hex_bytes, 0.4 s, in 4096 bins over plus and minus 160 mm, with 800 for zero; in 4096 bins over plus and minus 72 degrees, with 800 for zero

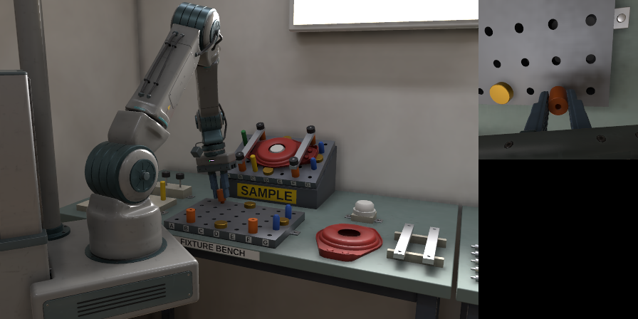R -54 405 1362, 15 99 -8, -89 17 42, 23. Base. Camera 455, 0 22 98, 100 0 0

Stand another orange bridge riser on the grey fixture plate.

7FC80882279D7FD800FF4800800800
